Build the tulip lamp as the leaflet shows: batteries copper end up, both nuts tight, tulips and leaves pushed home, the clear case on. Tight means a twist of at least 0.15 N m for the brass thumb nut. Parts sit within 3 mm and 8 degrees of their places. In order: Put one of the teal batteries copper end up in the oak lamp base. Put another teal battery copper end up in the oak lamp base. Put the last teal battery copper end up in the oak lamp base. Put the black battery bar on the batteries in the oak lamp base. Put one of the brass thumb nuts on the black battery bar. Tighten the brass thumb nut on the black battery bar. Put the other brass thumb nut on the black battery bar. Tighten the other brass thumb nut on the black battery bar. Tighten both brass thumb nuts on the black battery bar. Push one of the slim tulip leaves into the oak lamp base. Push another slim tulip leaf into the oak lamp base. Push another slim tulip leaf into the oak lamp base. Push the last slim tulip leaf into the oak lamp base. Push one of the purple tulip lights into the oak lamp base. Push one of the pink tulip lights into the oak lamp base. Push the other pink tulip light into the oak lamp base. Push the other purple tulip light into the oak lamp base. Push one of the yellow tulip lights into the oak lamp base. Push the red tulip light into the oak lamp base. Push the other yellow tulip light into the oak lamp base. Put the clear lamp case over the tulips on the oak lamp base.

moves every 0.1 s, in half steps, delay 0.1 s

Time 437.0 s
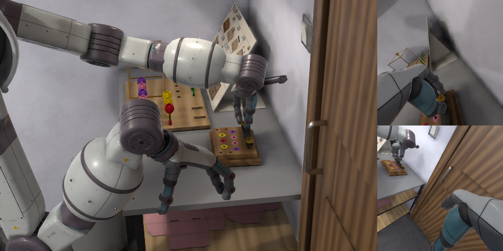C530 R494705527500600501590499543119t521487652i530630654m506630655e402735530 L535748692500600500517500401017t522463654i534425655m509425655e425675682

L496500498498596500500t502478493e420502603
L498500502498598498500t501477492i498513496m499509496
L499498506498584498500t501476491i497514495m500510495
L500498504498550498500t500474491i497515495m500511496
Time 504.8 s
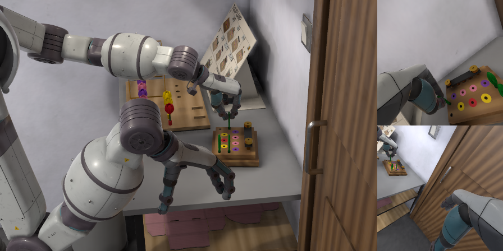C530 R494705528500600501590499543119t521487652i530630654m506630655e403735530 L522745696510598519403514482000t522454652i525433655m509445579e380686714

L500500500
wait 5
L498500500t501492498i501509497
Lt500497499i500503499
Lt500501500i500499500
L498498502
L498486502t500501500
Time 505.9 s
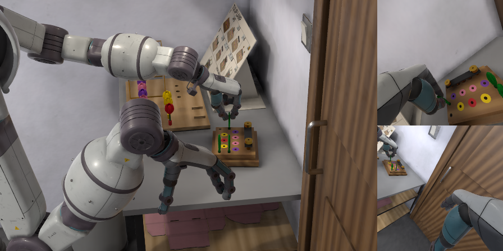C530 R494705528500600501590499543119t521487652i530630654m506630655e403735530 L522745696510598519403514482000t522455653i525431655m509445579e380686714

L500474502t501501500i500500499
L500460502500498500500t501503500i500498499
L497454506500496500500t500507500i499491499m500500502
L492450525498494500500t499511501i498487500m500500505
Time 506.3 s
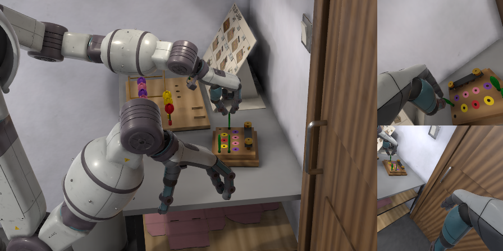C530 R494705528500600501590499543119t521487652i530630654m506630655e403735530 L522738697510598519403514481001t522458653i525428654m509445579e380684715

L486454549498490500500t499510500m500503507
L479462576498486500500t500506500m500501509e477472530
L473470598496482502500t500502500m500499506
L468478614494478501500m500499505
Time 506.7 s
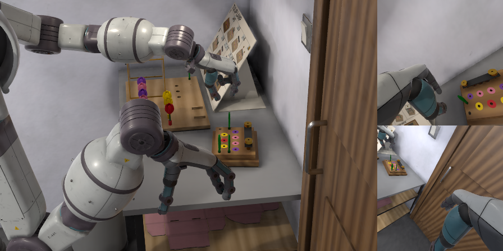C530 R494705528500600501590499543119t521487652i530630654m506630655e403736530 L518730712508598518405514472015t522467653i523417655m509446588e375679721

L465486619494476499500
L465492623496474498500m499500503e464480525
L465494623496474498500
L465496623494472499500m500500502
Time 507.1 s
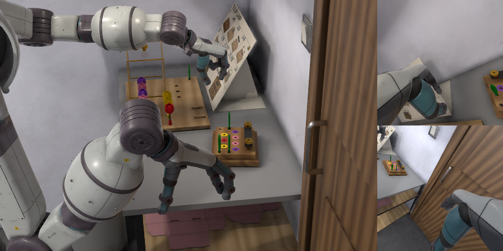C530 R494705528500600501590499543119t521487652i530630654m506630655e403736530 L510727737506599516412513454015t522467653i523417655m508446592e368675726

L463502623494472499500
L465504623496470498500m500500501e481488512
L465506623496470496500e485486511
L465508625496472498500
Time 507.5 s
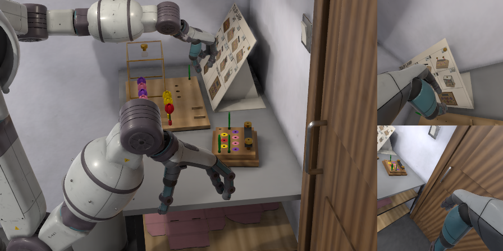C530 R494705528500600501590499543119t521487652i530630654m506630655e403736530 L502728763505599512424512436015t522467653i523417655m509446593e364672729

L463512623496474498500
L463520621498474498500
L465524619498474496500
L470526612498476496500e516494499
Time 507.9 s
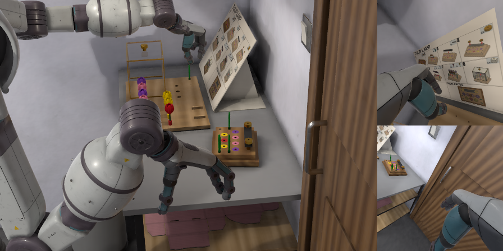C530 R493705528500600501590499543119t521487652i530630654m506630655e403735530 L494732788504599510438510423015t522467653i523417655m508446593e365671729

L471532600498480496500
L477538578500486498500
L483544555502490498500
L493540530502492498500
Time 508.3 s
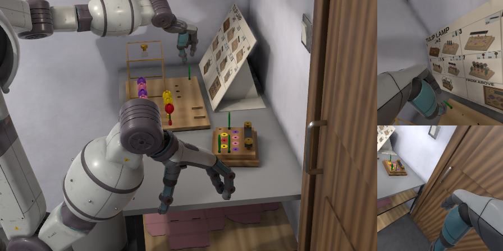C530 R494705528500600501590499543119t521487652i530630654m506630655e403736530 L489739805505600508447510416015t522467653i523417655m508446593e369671728

L499534510
L502520500
L502512498
hold
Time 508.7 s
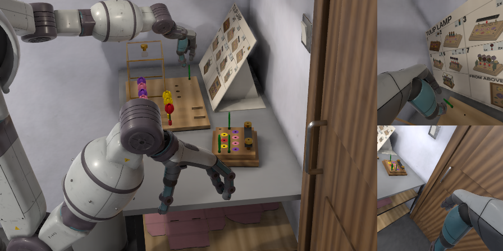C530 R494705528500600501590499543119t521487652i530630654m506630655e403736530 L489744807506599509449511415015t522467653i523417655m508446593e371673726

hold
hold
L502510500t500498500i500501500
L504520500t500495500i501504500
L506528501
